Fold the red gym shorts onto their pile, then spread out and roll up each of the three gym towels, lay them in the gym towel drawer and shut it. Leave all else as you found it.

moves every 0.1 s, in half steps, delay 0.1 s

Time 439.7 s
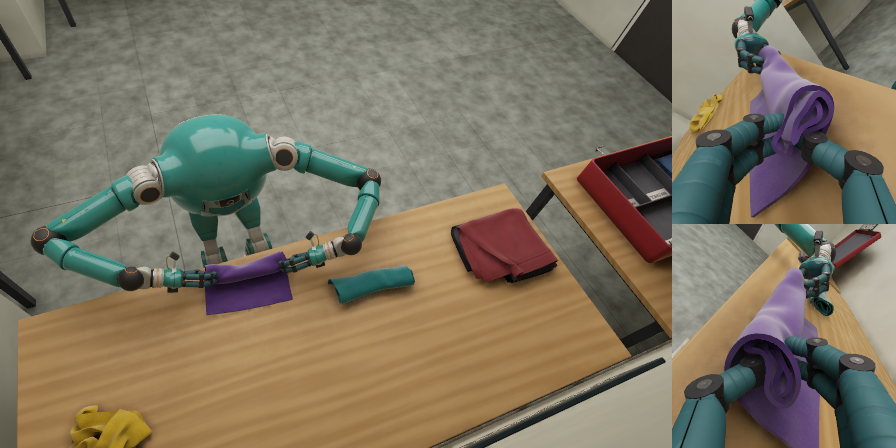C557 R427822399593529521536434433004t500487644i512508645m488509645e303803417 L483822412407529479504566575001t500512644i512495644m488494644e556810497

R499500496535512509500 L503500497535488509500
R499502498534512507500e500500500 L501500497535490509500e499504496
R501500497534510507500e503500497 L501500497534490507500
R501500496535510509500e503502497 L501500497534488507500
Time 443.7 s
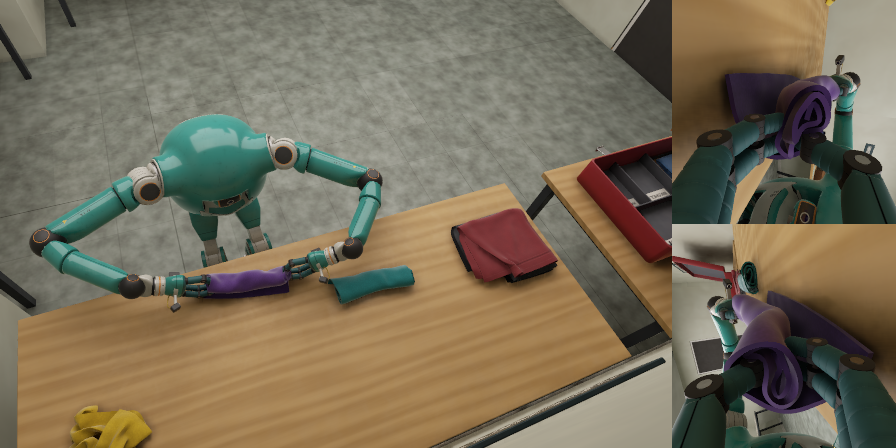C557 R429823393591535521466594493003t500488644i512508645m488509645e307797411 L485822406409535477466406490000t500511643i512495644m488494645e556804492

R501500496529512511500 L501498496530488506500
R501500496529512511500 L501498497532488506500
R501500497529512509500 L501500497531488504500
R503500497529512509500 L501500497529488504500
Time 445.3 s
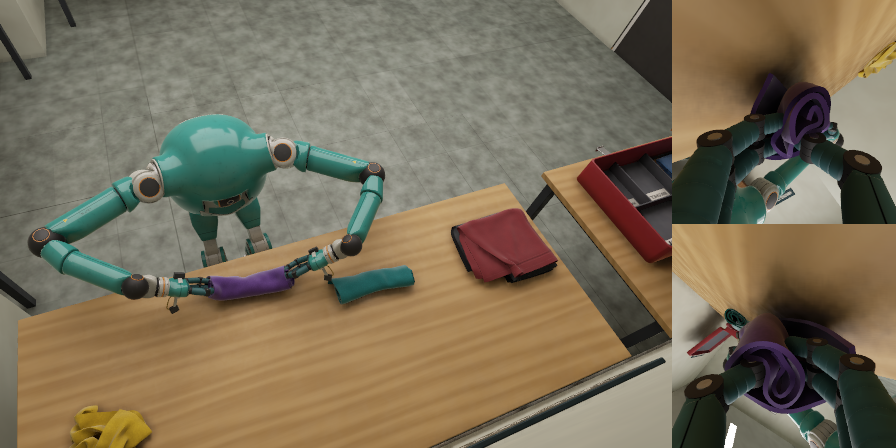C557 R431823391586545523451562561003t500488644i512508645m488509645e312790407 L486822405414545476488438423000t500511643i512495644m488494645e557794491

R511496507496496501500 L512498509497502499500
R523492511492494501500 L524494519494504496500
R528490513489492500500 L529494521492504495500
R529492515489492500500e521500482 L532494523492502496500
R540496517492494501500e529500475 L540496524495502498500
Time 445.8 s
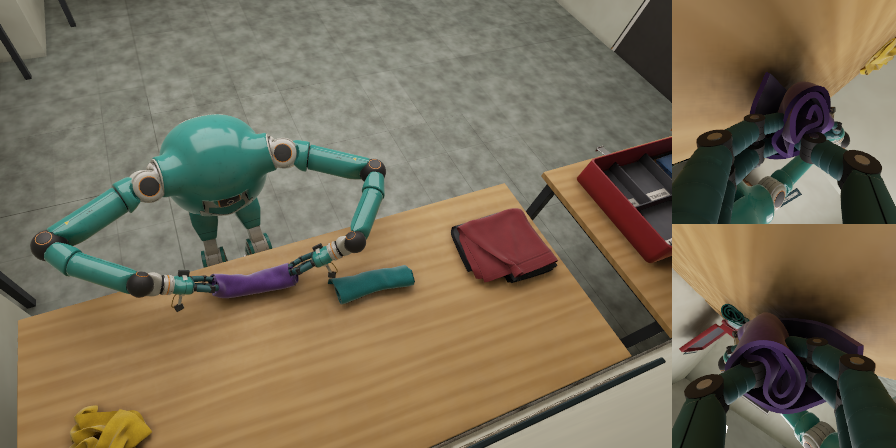C557 R435822393585546524449565556003t500488644i512508645m488509645e314791404 L490821408415546476485435426000t500511643i512495644m488494645e557793494

R552500521496496501500e542486468 L552498526497500497500e504478535
R558500524498496501500e548464468 L559500528e504476535
R558498524496496499500e554448468 L559498528497500499500e502478535
R558502524 L559502528499500496500
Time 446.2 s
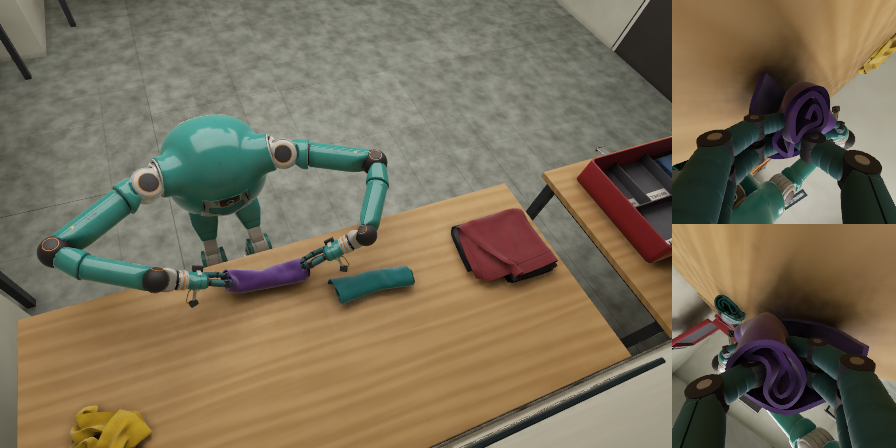C557 R445821397584548526446567551003t500488644i512508645m488509645e323787398 L501820413415547475484433428000t500511643i512495644m488494645e558789502

R558500524496498501500 L559500528499500496500
R558500524496496501500 L557500528
R558500524496496501500 L557500528497500499500
R558502524 L557500528497500497500
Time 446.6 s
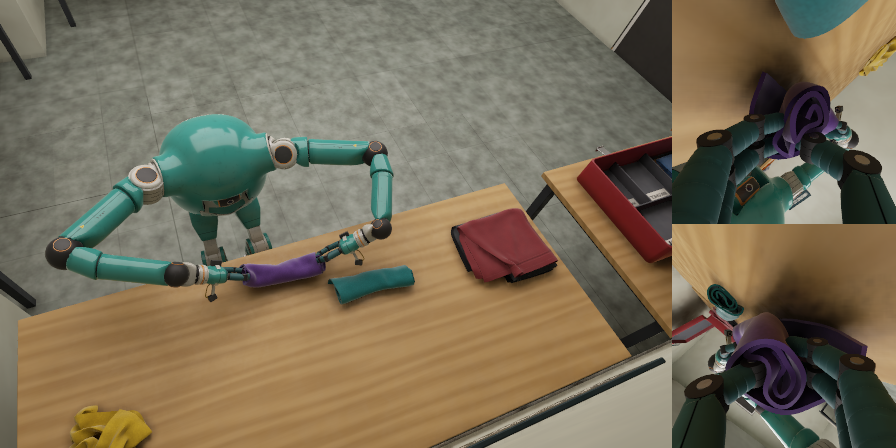C557 R458821403583549527445568548003t500488644i512508645m488509645e336777392 L514821419416548474483432429000t500511643i512495644m488494645e558785509

R558500524496498499500 L557500528
R558500524496496499500 L557500528499500498500
R558500524496496501500 L558500526497500497500
R559500523 L558500526
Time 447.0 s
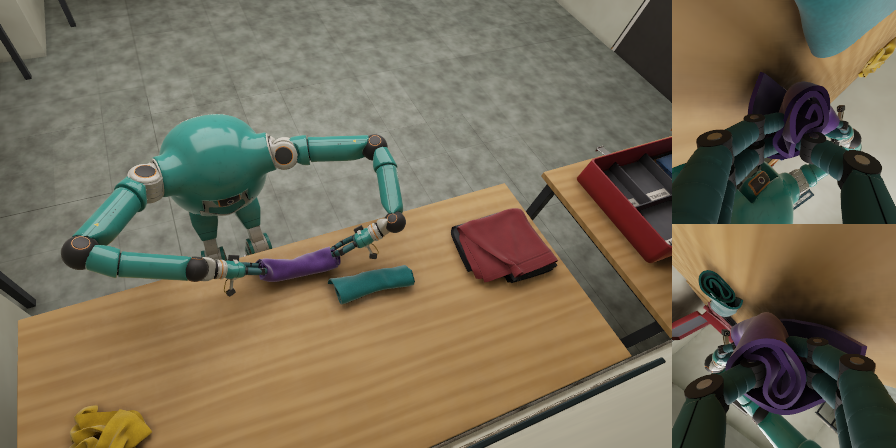C557 R471822408582549528443569545003t500488644i512509645m488509645e351769388 L526821425417549473482431430000t500511643i512495644m488494645e558782513

R556500525496498501500 L554500527499500498500i500518491
R537504519 L538506522501500497500
R516508515499498503500 L519510519501500496500
R507510514 L510512516501500496500
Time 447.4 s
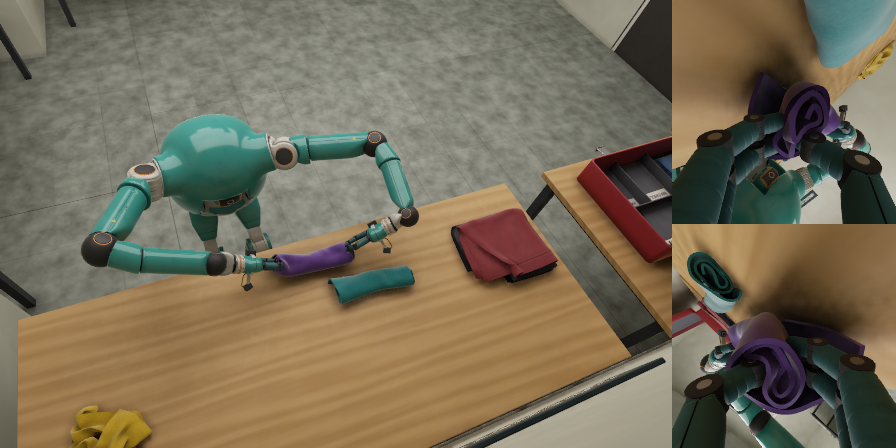C557 R482822413581551528442570542003t500488644i512509645m488509645e365763388 L537821431418550473481430431000t500511643i512495644m488494645e558781516

R507512514499500503500 L509512514
R510512516497500503500 L512512515501500497500
R507512514498500505500 L512512515502500495500
R507512514 L510512516
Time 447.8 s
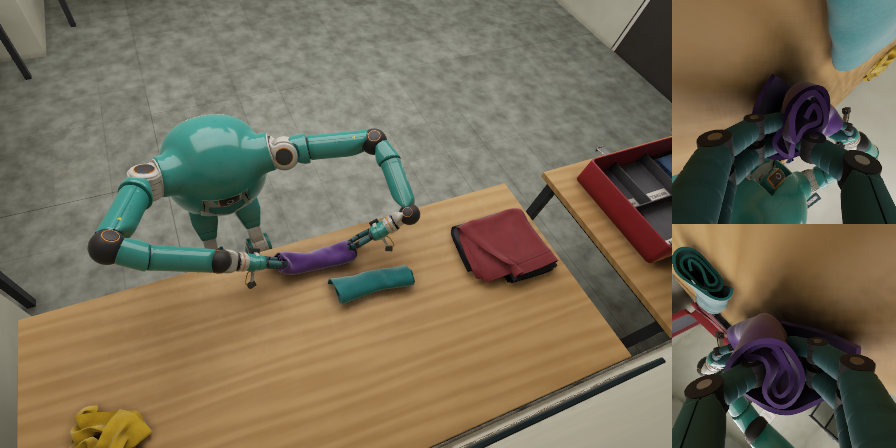C557 R484825416580553528440569541003t500488644i512509645m488509645e370760389 L539824434419552473479431431000t500511643i512495644m488494645e557779517

R507510512499500503500 L509510514501500497500
R505506509 L505506509501500497500
L503502503
hold
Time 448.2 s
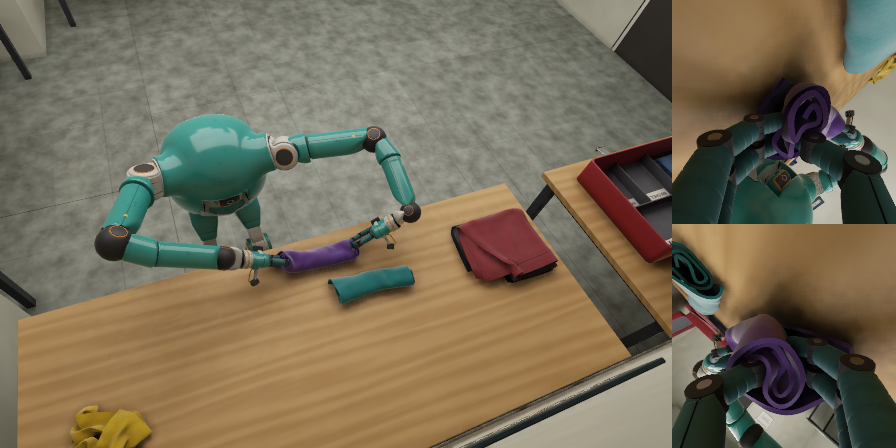C557 R486827419579555527439568541003t500488644i512509645m488509645e375758390 L541826436420554473477432430000t500511643i512495644m488494645e557778519

hold
Rt500524487m500481491 Li500517491m500518491
Rt500515492i500490495m500490495 L501500502t500486492i500509495m500509495
R497500499t500497499i500506499m500506499 Lt500504499i500491500m500491500
Rt500485502i500517501m500518501 Lt500517502i500479502m500479502
Rt500482502i500519501m500519501 Lt500519502i500478502m500477502
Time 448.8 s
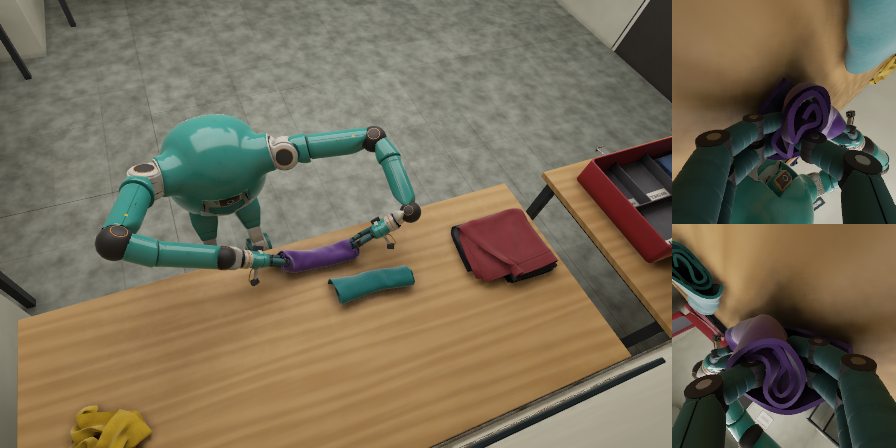C557 R485827419579555527439568541006t500487644i512511645m488510646e375758390 L541826437420554473477432430002t500511643i512493645m488493645e557778519

R500500500t500483502i500518501m500518501 Lt500519502i500479501m500480501
Rt500489501m500509501 Li500485500m500490500
Rt500493500i500510501m500505500 Lt500505501i500490500m500498500
Ri500509501 Lt500499500i500495501
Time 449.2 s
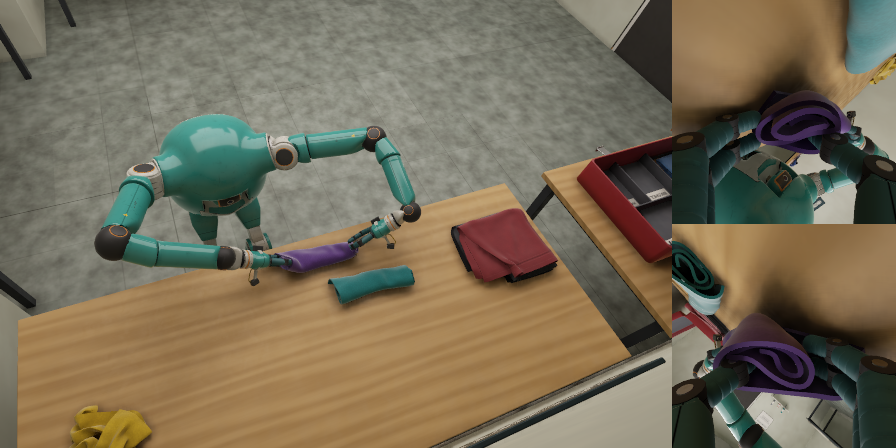C557 R485826418579555527439568541041t500469646i512526646m488529647e375757390 L541826437421554473477432430043t500531645i512471646m488470646e557778519

Rt500504499i500501500m500498499 Lt500487497i500508499m500509498
R498504501t500513497i500494499m500492498 Lt500477493i500517497m500517496
Rt500522494i500486497m500485496 Lt500472490i500522494m500521494
Rt500523492i500484495m500482495 Lt500483494i500516496m500515496
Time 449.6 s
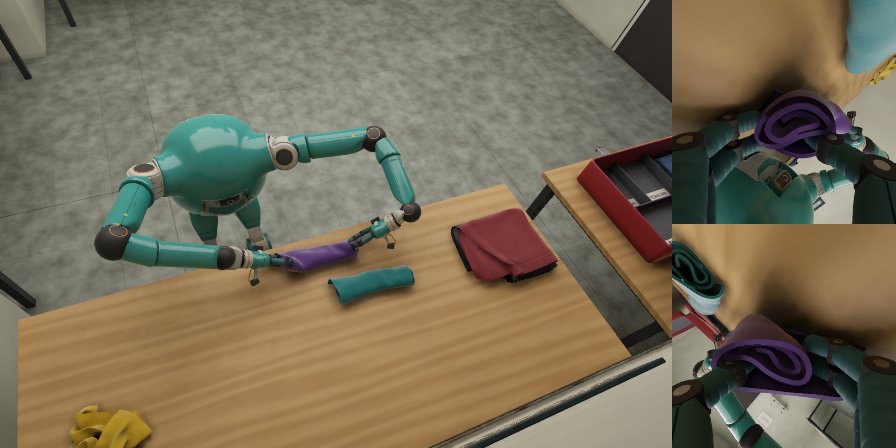C557 R485826418579555527439568541038t500471645i512525645m488528646e375757390 L541826437421555473477432430028t500522643i512476645m488477645e557778519

R500500500t500513497i500489498m500489498 Lt500495500i500507499m500506499
Rt500503501i500496500m500496501 L502498499t500504504i500501502m500499502
R497500499t500498503i500500502m500500502 Lt500508505i500497503m500495503
R497500499t500497502 Lm500496503
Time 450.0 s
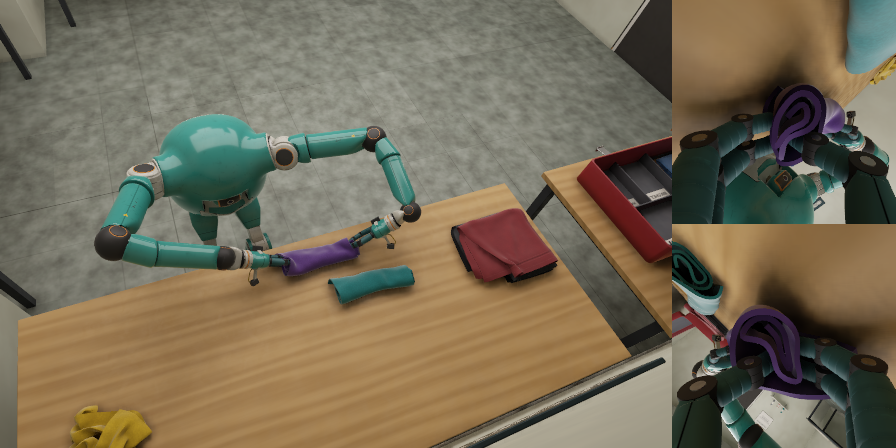C557 R485827418579555527439568541010t500487641i512514644m488515644e375758390 L541826437421555473477432430007t500511641i512486644m488487643e557778519

Rt500497502i500500501m500500501 Lt500504502i500499501m500498502
Ri500500501m500501501
Rt500498502i500501501
R497500499t500498501 L502500499
Lt500501501
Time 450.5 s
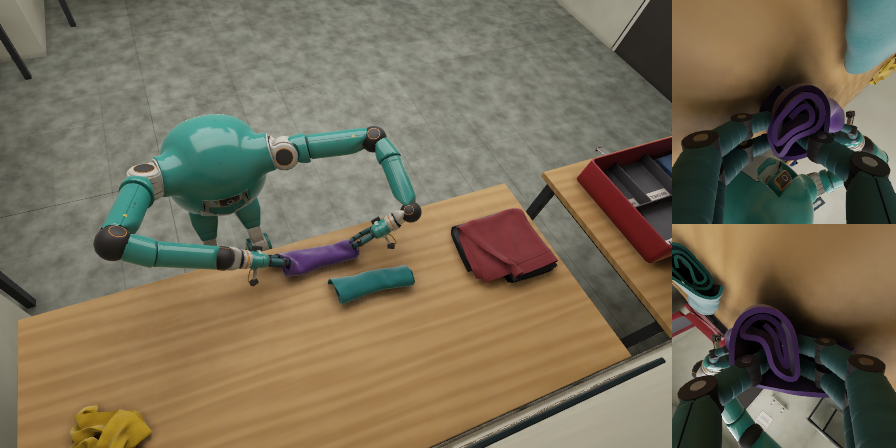C557 R485827418579555527439568541015t500483644i512515646m488516646e374758390 L541826437421555473477432430016t500517644i512484646m488484646e557778519

R500500500 Li500499501
hold
Rm500501501
Rt500499501
hold
R497500499t500495501i500505501m500504501 L503500501t500504500i500496500m500496500
R496498499t500489501i500512501m500511501 L503498503t500511500i500489500m500488500
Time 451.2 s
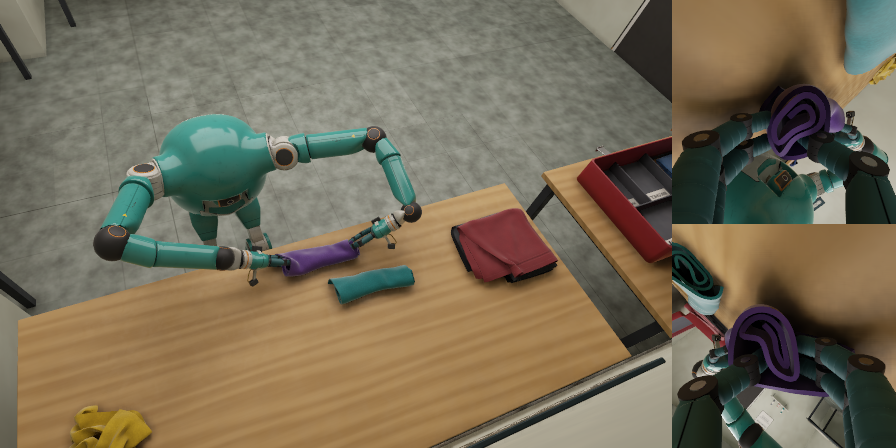C557 R485827418579555527439568541018t500481645i512516646m488518647e374758390 L542826437421555473477432430018t500518645i512483647m488484646e557778519

R495498498t500485500i500517500m500515500 L506498504t500516500i500484500m500483500
R495498498t500487500i500514500m500513500 L506500504498500501500i500486500
R495498498 L505500502t500508500i500490500
R495498498 L505498502i500494500
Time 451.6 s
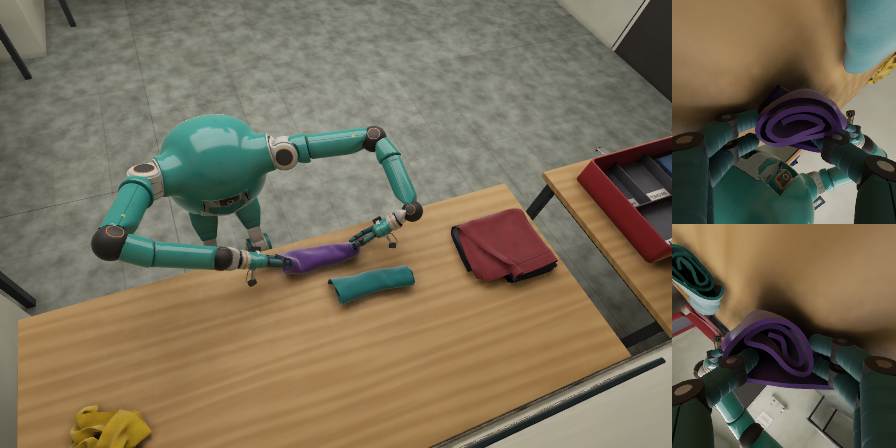C557 R483826418579555527439568541047t500467646i512531647m488531647e373758390 L543826437420554473477432431047t500533645i512470646m488468646e557778519

R495498498i500503500 L506498504i500495500
R496498499i500502500 L506500504
hold
Li500497500
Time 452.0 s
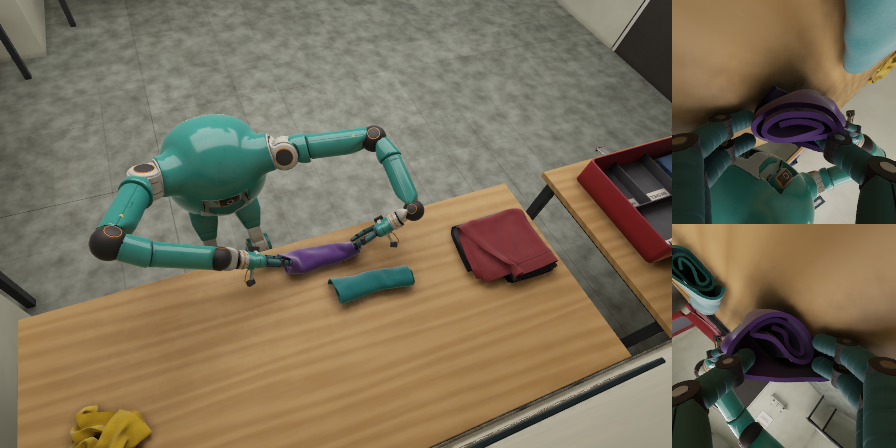C557 R482826418579555528439568541051t500465646i512534647m488533647e371758390 L544825438420554473477432431051t500534645i512466646m488466646e557778519

Lt500501500
hold
Li500497501
hold
Li500496501
L500502500
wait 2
R495498498 L507502502
R490498495 L512500504
R487498494 L515498505499500498500i500495501
R486498497 L515498505
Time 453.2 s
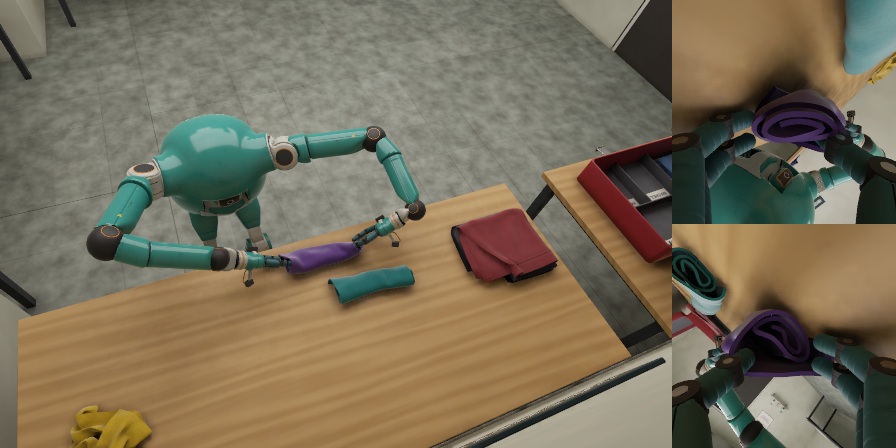C557 R481825417579555527439568541052t500465646i512534647m488533647e370758390 L546825439420554473477432431051t500535645i512467647m488466646e557778519

R486498497 L514498503
R485500495 L514498503
R486500497 L516498503
R488498496 L514496503
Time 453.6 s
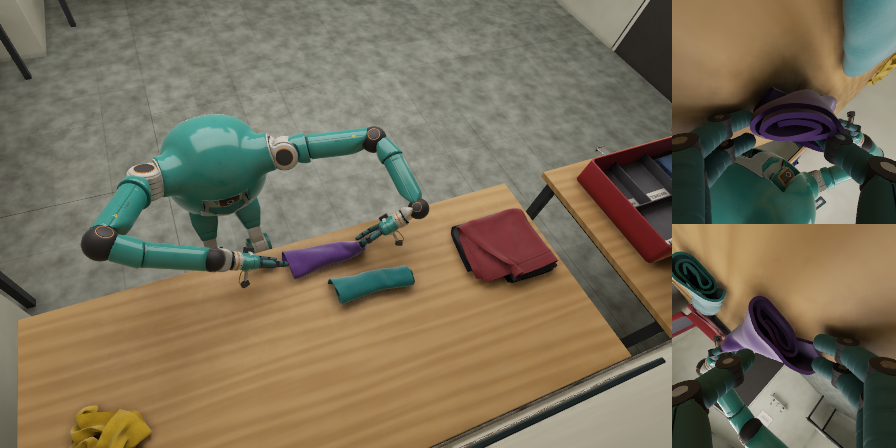C557 R478825416579555527439568541052t500465646i512534647m488533647e366758390 L549825440421555473477432431052t500535645i512465647m488466646e557778519

R487498494 L514496503i500498500
R485496495 L515496505
R483486495496496501500 L517486505499502496500
R483474495492494501500 L517476505495506491500i500499499
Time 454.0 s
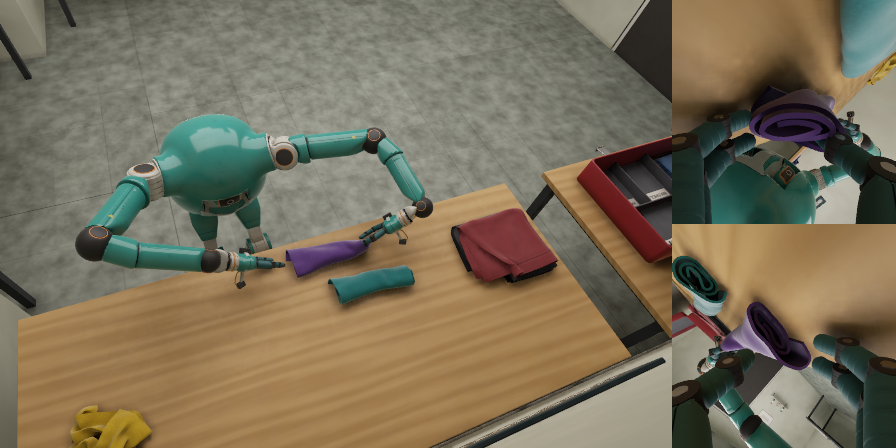C557 R475824415579555527439568541052t500465646i512534647m488533647e362759390 L552824440421555473477432431052t500535645i512464647m488466646e557779518

R483470493488492502500 L517470507492508490500
R483470493489492504500 L517470507492508490500i500501499
R483470493489494504500 L517470507492506490500i500501500
R485470493490494502500 L515470505493506492500t500501500
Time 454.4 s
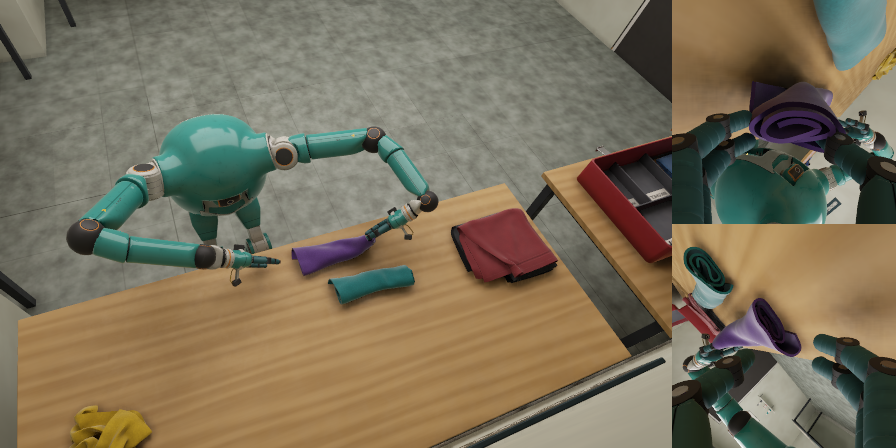C557 R471818413576559527435570531052t500465646i512534647m488533647e358754392 L556818442424559474468430436052t500535645i512465646m488466646e557778518

R490482497494496500500 L510482505496504495500
hold
hold
hold
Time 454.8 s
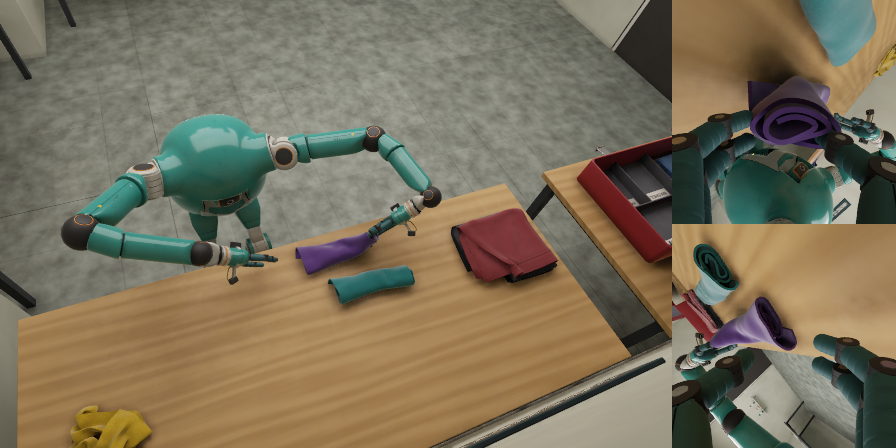C557 R469815413576560526435571527052t500465646i512534647m488533647e355752394 L558815442425560474465429439052t500535645i512466646m488466646e557777518

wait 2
L499504498502500499500t500505500i500495500m500494500
L497508499504498499500t500514500i500486500m500486500
L497508499504498499500
L497508499504498499500t500510500
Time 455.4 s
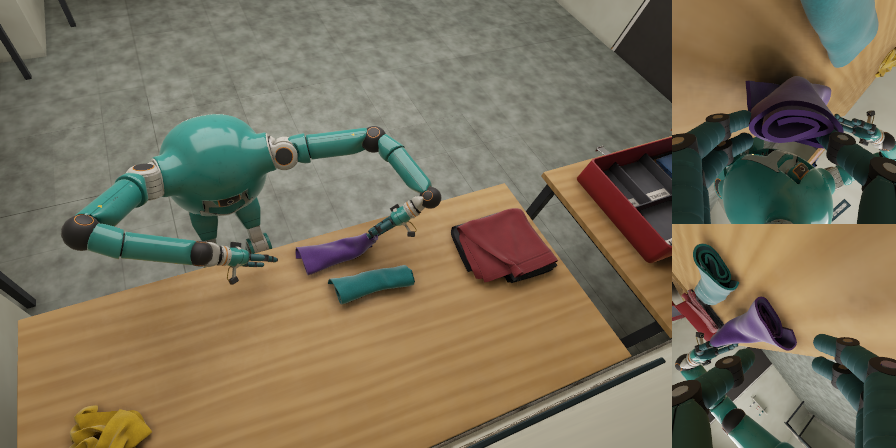C557 R469815413576560526435571527052t500465646i512534647m488533647e355752394 L557816442425561474465430438060t500540645i512462646m488462647e557777518

L497508499504498499500t500507500i500492500
L498510501504498499500t500506500i500492501m500498500
L498510501504498499500t500506500i500491501
L499510498504498499500t500505499i500491500
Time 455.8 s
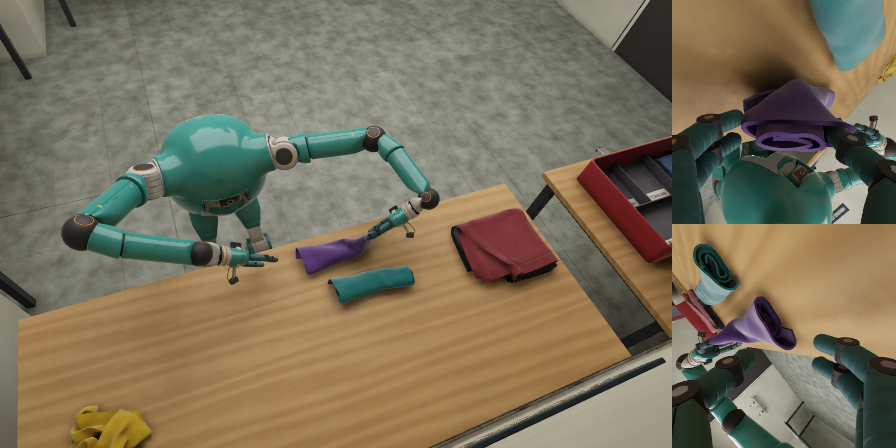C557 R469815413576560526435571527052t500465646i512534647m488533647e355752394 L557817442426562475465432435076t500548646i512456646m488453646e557777518

L499508498504498499500t500505500i500492500
L499508498504498499500i500492499
Lt500504500
hold
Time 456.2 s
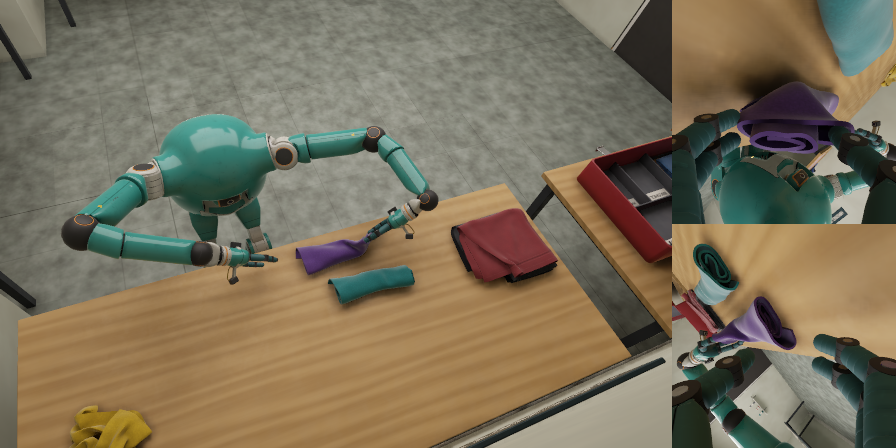C557 R469815413576560526435571527052t500465646i512534647m488533647e355752394 L557819442427564475465434433080t500550646i512453647m488452647e557777518

Li500492499
hold
L501502502502498499500t500498500i500499500m500504500
L499504503510492503500t500494500i500504500m500505500
L499508503520484508500t500481498i500515499m500514499
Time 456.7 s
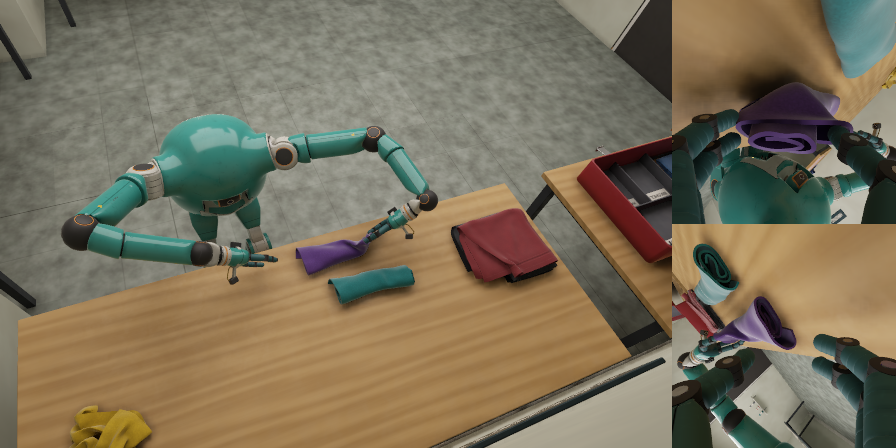C557 R469815413576560526435571527052t500465646i512534647m488533647e355752394 L557820442427564475467436431078t500548646i512453646m488454647e557777518

L501510502523480511500t500470494i500524497m500522497
L501510502523478511500t500471493i500524496m500523496
L499510503523478511500t500481495i500518497m500518497
L499508503522480509500t500494500i500510499m500510499
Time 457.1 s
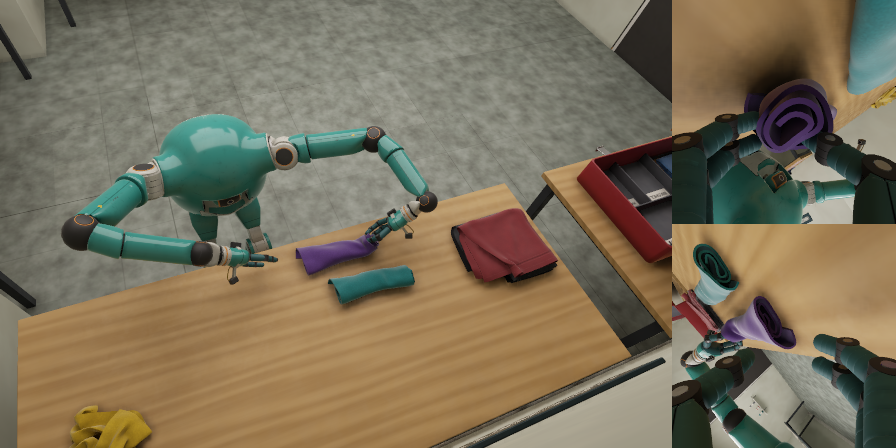C557 R469815413576560526435571527052t500465646i512534647m488533647e355752394 L557822442426563475483447417026t500519640i512476644m488476644e557777518

L501510502522480509500t500501503i500504501m500504501
L501510502523480511500t500504504i500501502m500501502
L499512503523480511500t500504503i500499502m500499502
L499512503522482509500
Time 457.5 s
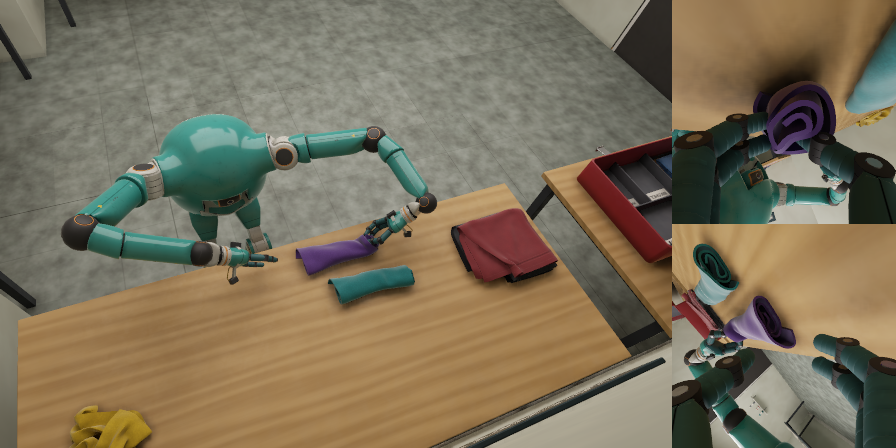C557 R469815413576560526435571527052t500465646i512534647m488533647e355752394 L557824443425561474500461408020t500518643i512482644m488481644e557778518

L501510502522482509500t500502501m500499501
L500512500522482509500t500502501i500500501
L498512501522482509500i500499501
L498512501522482509500t500502501
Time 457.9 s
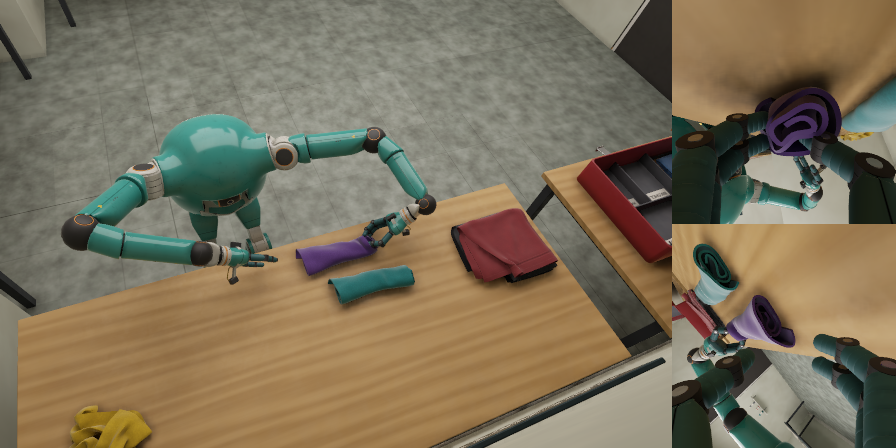C557 R469815413576560526435571527052t500465646i512534647m488533647e355752394 L557827443425561474515478404023t500521644i512481646m488480646e557779518

L501506502513488506500
L500502500
Lm500499501
hold
L500500500
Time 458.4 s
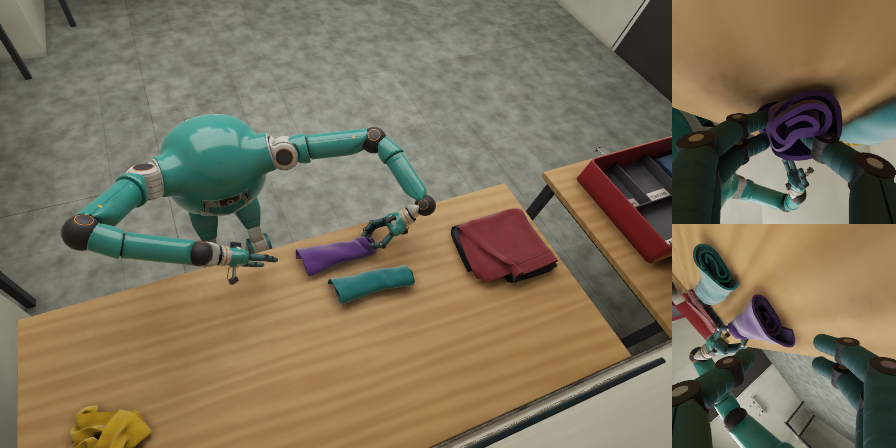C557 R469815413576560526435571527052t500465646i512534647m488533647e355752394 L557828443424560474522486404025t500522645i512480646m488479646e557779518

L508500504
L515500507
L519498506
L519498506
L520498508
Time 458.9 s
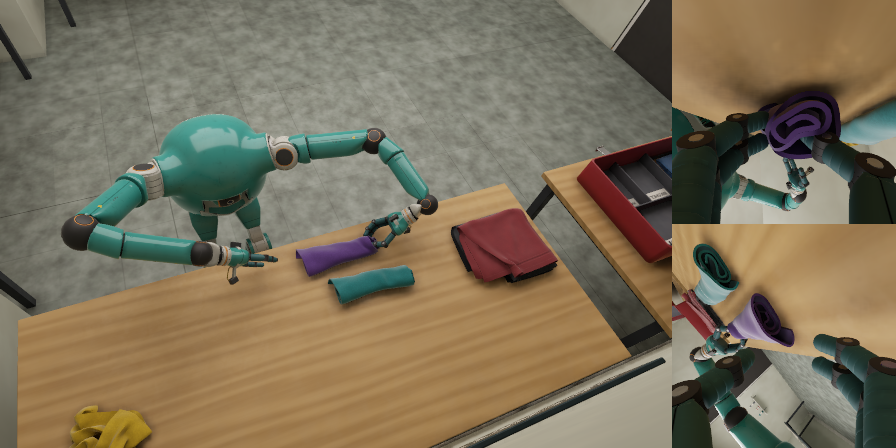C557 R469815413576560526435571527052t500465646i512534647m488533647e355752394 L559828444424560474522486404026t500522645i512480646m488479647e557780518

L520498508
L519498506
L519498506500502500500
L512498504e499498492
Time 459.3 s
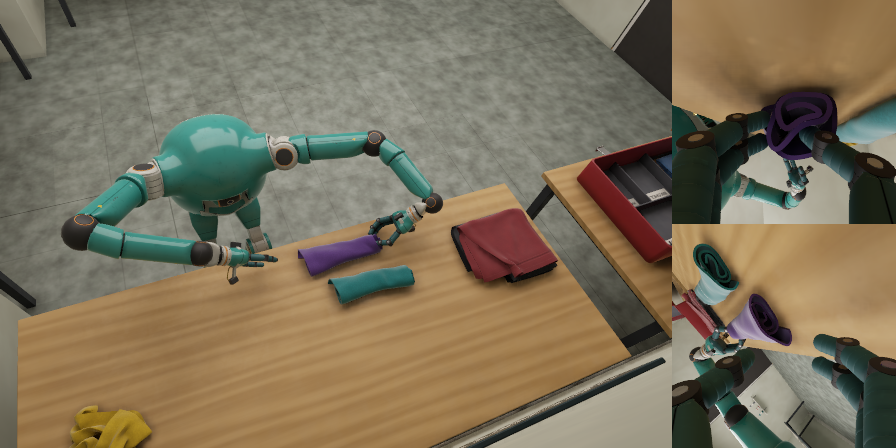C557 R469815413576560526435571527052t500465646i512534647m488533647e355752394 L563827446424560474522486404026t500523645i512480646m488479647e558781516

hold
hold
hold
hold
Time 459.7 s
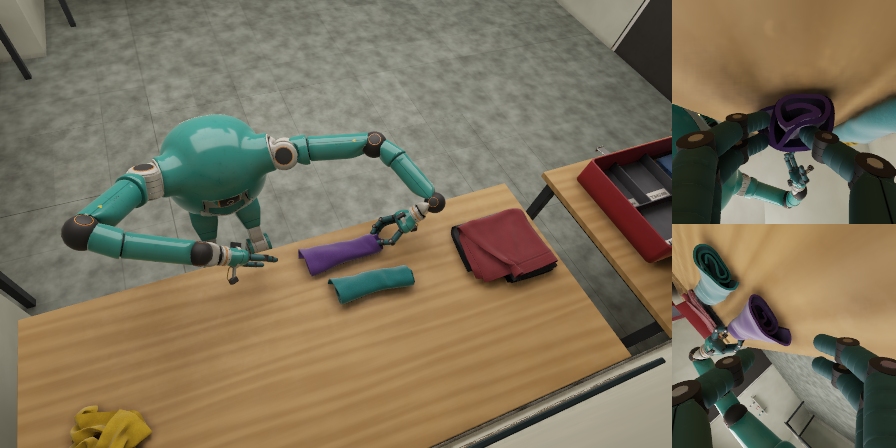C557 R469815413576560526435571527052t500465646i512534647m488533647e355752394 L565827446424560474522486403026t500522645i512480646m488479647e558781515

L507498502
L513494506t500502500i500497500m500498500
L515492507t500507500i500493500m500494500
L513492506t500509500i500490500m500491500
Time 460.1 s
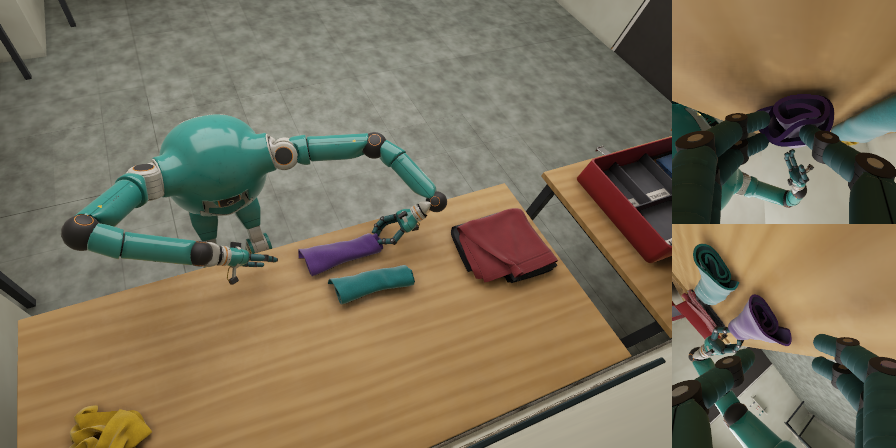C557 R469815413576560526435571527052t500465646i512534647m488533647e355752394 L567826447424560474522486403028t500523645i512479646m488478647e558782515

L510490505499500498500m500492500
L508486504497502497500
L507482502494504496500i500497500
L507482502494506496500
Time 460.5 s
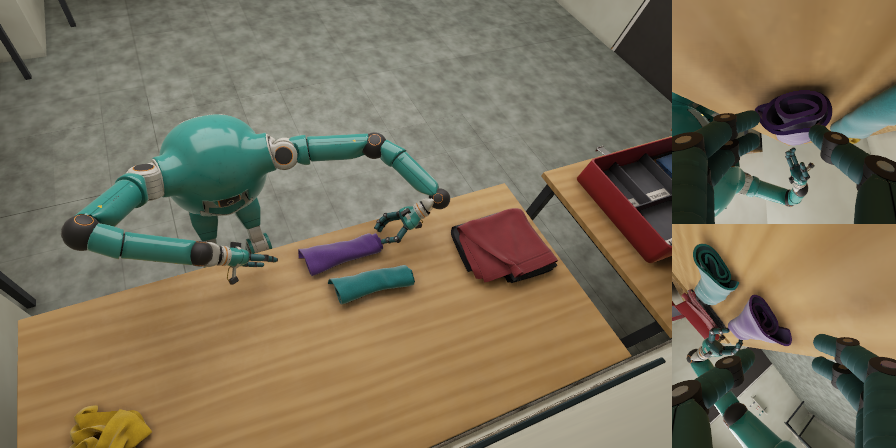C557 R469815413576560526435571527052t500465646i512534647m488533647e355752394 L569823448425561474520484403044t500531645i512470646m488470647e558781514

L507484502496506495500
L507484502496504495500
L507484502494504496500
L508484504494506496500
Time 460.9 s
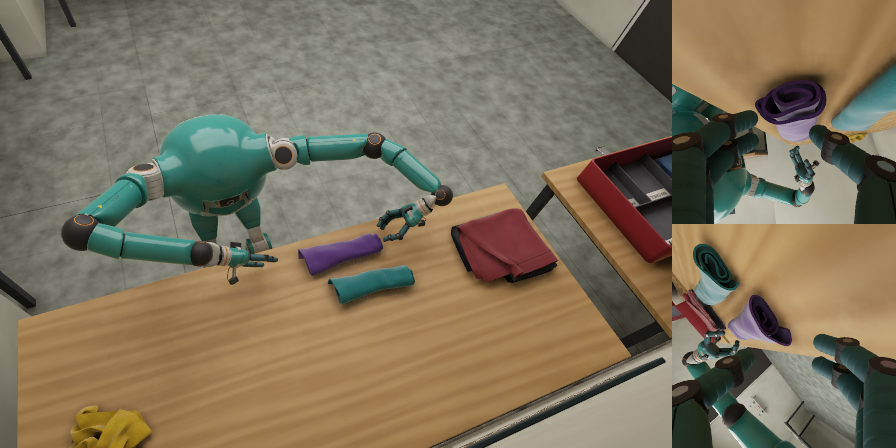C557 R469815413576560526435571527052t500465646i512534647m488533647e355752394 L570820449426563474516480403045t500532645i512469646m488469647e558781514

L508484504495506498500
L507484502497504497500
L507484502496504495500
L505484502494504496500
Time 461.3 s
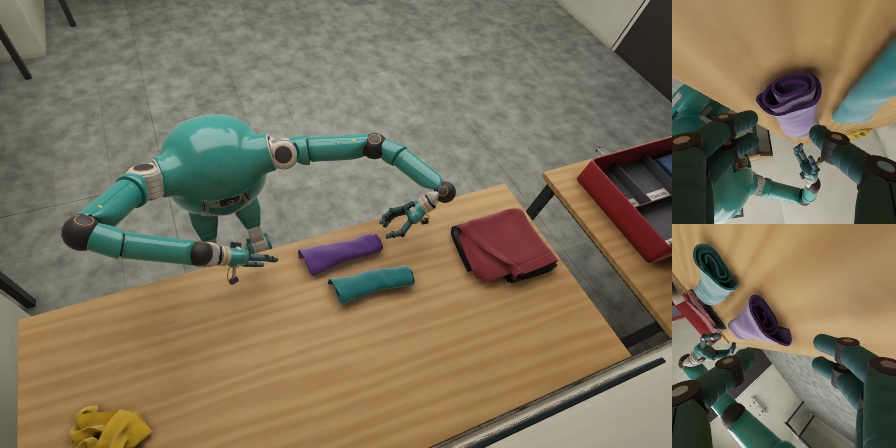C557 R469815413576560526435571527052t500465646i512534647m488533647e355752394 L572816449427564475512476404045t500532645i512469646m488469647e558780513

L503490501
L503496501500502500500
hold
hold
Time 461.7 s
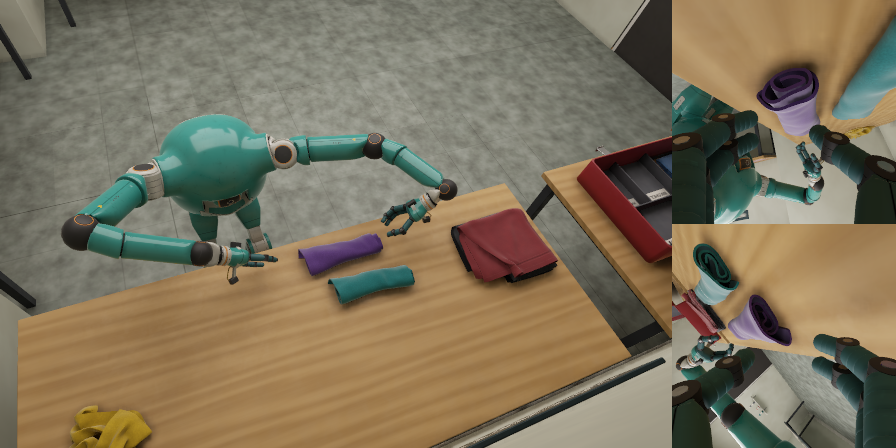C557 R469815413576560526435571527052t500465646i512534647m488533647e355752394 L573814450427564475510474404045t500532645i512469646m488469647e558780512

R495478491479482501500t500501500i500499500m500499500 L484480486482520485500t500503500i500498500m500498500
R489458481460464502500 L468458475466540472500
R486448478454458502500e490488508 L462448471461548467500t500502500m500498500
R486452478454458502500e495482510 L462450471461550467500
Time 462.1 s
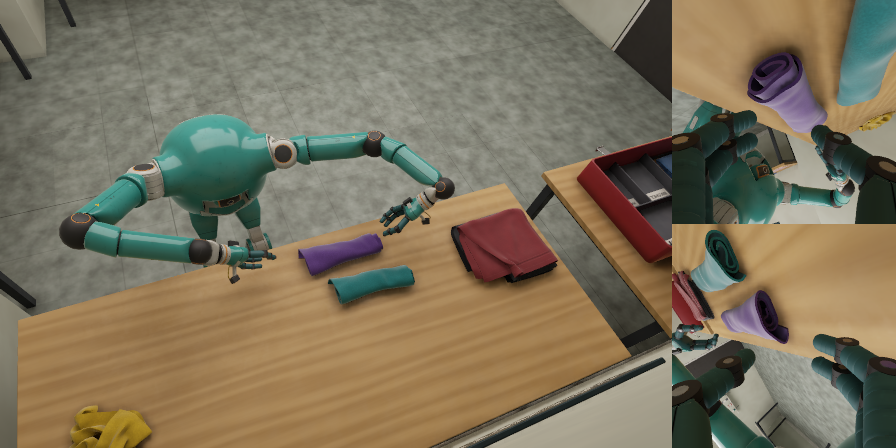C557 R467810410570566527431573502051t500465646i512534647m488533647e354751394 L568809446432570478487459410049t500534645i512468646m488468647e557778513

R488452479453460500500e496486508 L462452471461550467500
R487454477453458500500e497504499 L462454471461550467500
R484464474454450497500 L459464468460558472500
R483478472456442495500 L457478464460568476500
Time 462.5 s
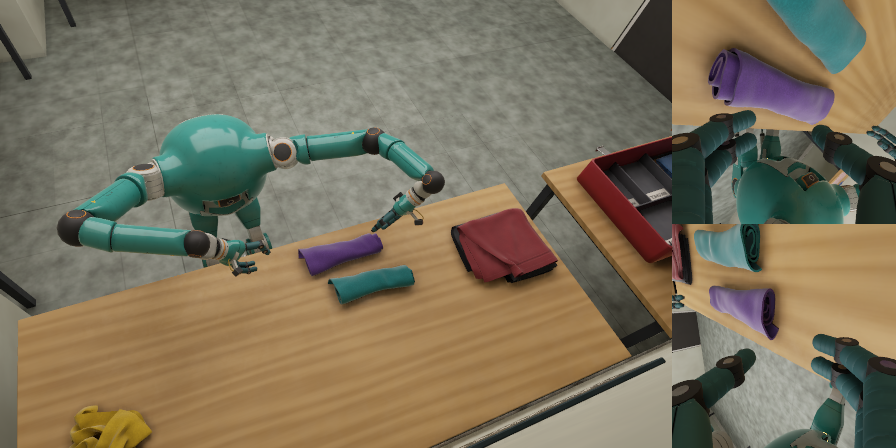C557 R464800405562575523438565456050t500466646i512533647m488533647e353750396 L560799440442579480445444438049t500534645i512467646m488467647e557775513

R485484471453436494500 L459484464460574476500
R486486473453436494500 L457486464460574476500
R484486474455436493500e509506495 L455486465460574478500
R484486474455436493500 L455484465460574478500
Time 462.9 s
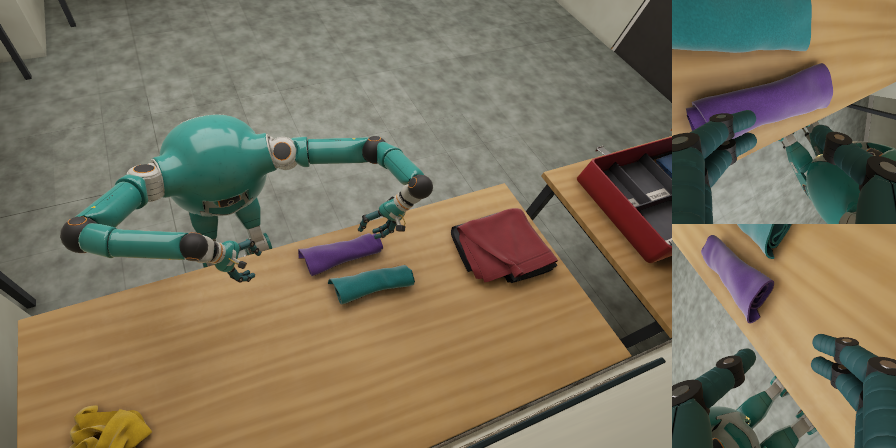C557 R460796399554580524472544415050t500466646i512533647m488533647e354754393 L551795432448584486415447496049t500534645i512467646m488467647e557777505

R484484474453434494500 L455484465460576476500
R484484474453434494500 L455486465460576476500e496504465
R484484474453436494500 L457484464458574477500e495492474
R482486474455436493500 L458486466460574478500e494490477
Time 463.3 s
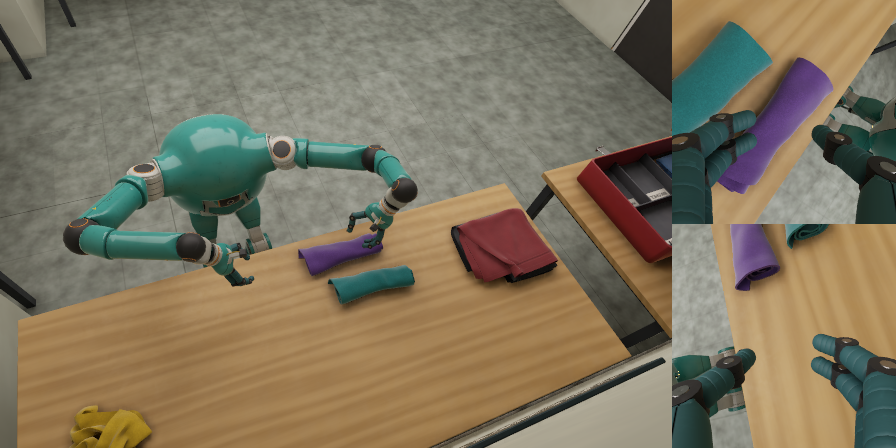C557 R457793393548586520520511403050t500466646i512533647m488533647e356755392 L541792425456589487423470557049t500534645i512467646m488467647e557779497

R482490473460432495500 L456492467465580481500e491488463
R483494470465430498500 L455496463468584482500e489486457
R483500472468428499500 L457498464470586483500e487486458
R484500474467428497500 L458498466470586483500e486484460
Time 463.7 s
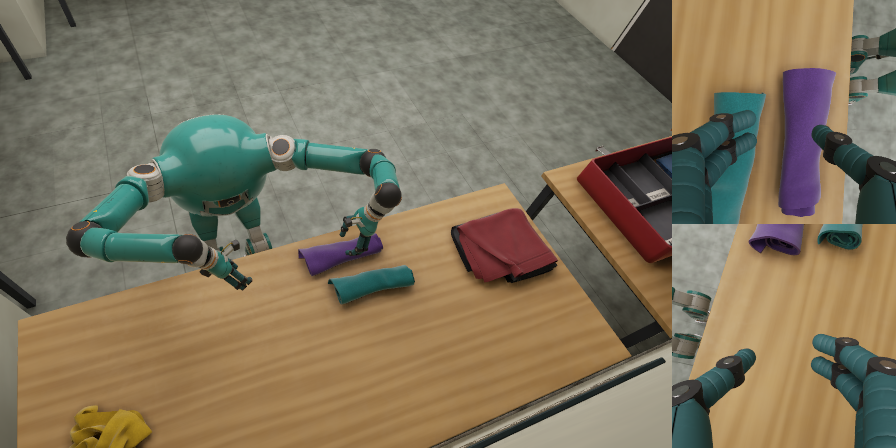C557 R453791386541590517565484426050t500466646i512533647m488533647e357756392 L532790418461592489469499595049t500534645i512467646m488467647e555776489

R484500474467426497500 L458500466470586483500e484484457
R484498474468426499500 L455500465472586482500e482486456
R484500474470428498500 L455500465472586482500e481486460
R483502472470428498500 L457500464470586483500e481486460
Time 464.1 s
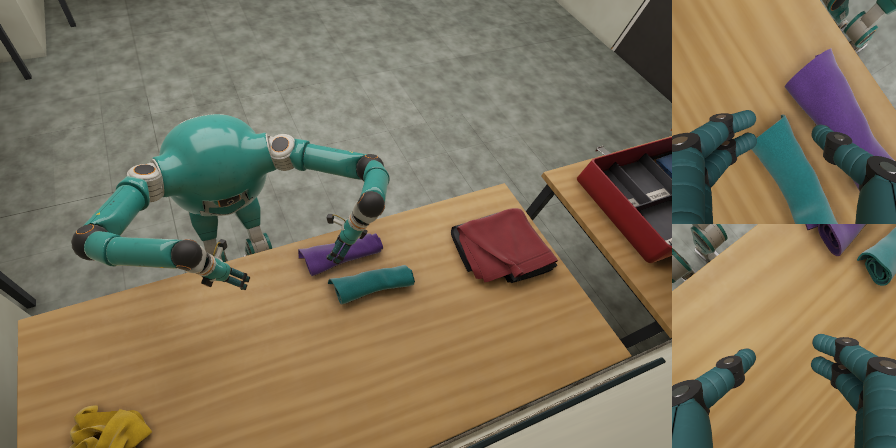C557 R449791381533593516593471476050t500466646i512533647m488533647e360758390 L523790410468594492534519592049t500534645i512467646m488467647e551773480

R483498472467428497500 L455498465470586483500e481488464
R484500474467426497500e503498501 L456500467472588482500e480486467
R485502476472424499500e507498502 L461502469477588485500e480492463
R487496475478418499500e512502498 L463498469481588488500e474488463
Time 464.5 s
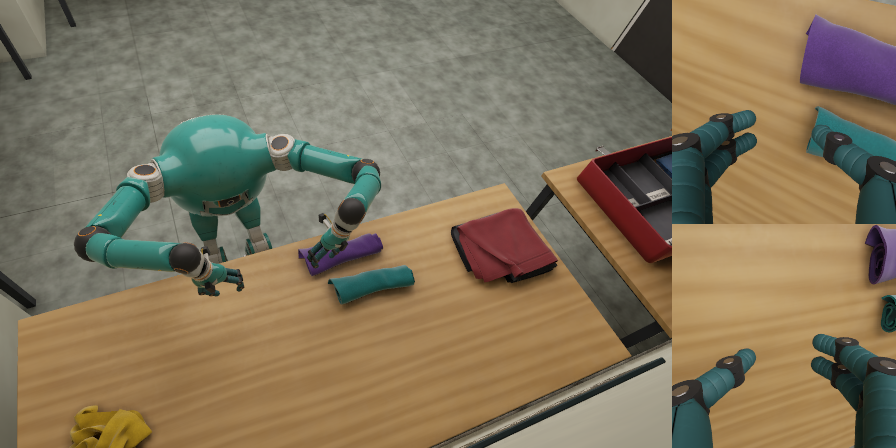C557 R445791375528596511589471535050t500466646i512533647m488533647e361759390 L513790403475596492585526547050t500534645i512467646m488467647e547770472

R487500477481416500500e516508496 L464500471483588489500e472482463
R487502477481416500500e516508496 L464500471483588489500e471476468
R486500478480418499500e514506497 L462500471483588489500e471482466
R486500478480416499500e512504498 L462500471485588488500e469484467
